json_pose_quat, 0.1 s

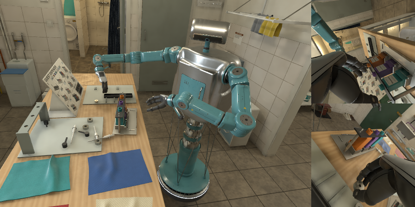R 498 -485 100, 1 0 -100, 26 97 0, 18, tips 16 31 124, 24 65 125, 6 63 124. L 465 -5 200, 70 -54 -47, 60 80 -2, 59, tips 15 -10 125, 24 -84 126, 7 -84 126. Base. Camera 1053 694 740, -58 -64 -49, -77 63 8
{"right": {"position": [0.498, -0.485, 0.100], "rotation": [0.003, 0.132, 0.991, -0.001], "gripper": 0.018, "thumb": [0.016, 0.031, 0.124], "index": [0.024, 0.065, 0.125], "middle": [0.006, 0.063, 0.124]}, "left": {"position": [0.465, -0.005, 0.200], "rotation": [0.486, 0.267, 0.814, -0.171], "gripper": 0.059, "thumb": [0.015, -0.010, 0.125], "index": [0.024, -0.084, 0.126], "middle": [0.007, -0.084, 0.126]}, "base": [0.000, 0.000, 0.000]}

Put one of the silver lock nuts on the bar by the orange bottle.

{"right": {"position": [0.487, -0.466, 0.144], "rotation": [0.002, 0.062, 0.998, 0.001], "gripper": 0.003, "thumb": [0.016, 0.038, 0.122], "index": [0.023, 0.060, 0.124], "middle": [0.006, 0.060, 0.124]}, "left": {"position": [0.465, -0.004, 0.200], "index": [0.024, -0.083, 0.126], "middle": [0.007, -0.084, 0.125]}}
